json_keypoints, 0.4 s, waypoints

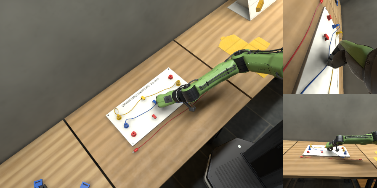R 411 -494 28, -5 -54 -84, 100 -10 1, 0, tips 14 41 124, 17 50 125, 6 45 63, -10 43 56. Base. Camera 684 17 1104, -16 -48 -86, -91 41 -6
{"arm": {"points": [416.5, -429.5, 129.5, 400.9, -493.0, 28.4, 420.8, -495.0, 28.5], "thumb": [14.5, 40.8, 124.3], "index": [16.8, 50.3, 125.1], "middle": [6.5, 45.1, 62.7], "ring": [-10.0, 42.8, 56.0]}, "base": [0.0, 0.0, 0.000]}

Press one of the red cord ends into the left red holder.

{"arm": {"points": [424.4, -444.8, 128.1, 404.8, -507.7, 27.3, 424.6, -510.8, 27.4], "thumb": [16.0, 52.1, 120.3], "index": [18.6, 39.3, 120.7], "middle": [6.5, 44.3, 62.8], "ring": [-10.0, 41.9, 56.4]}, "base": [-0.2, 0.0, 0.000]}
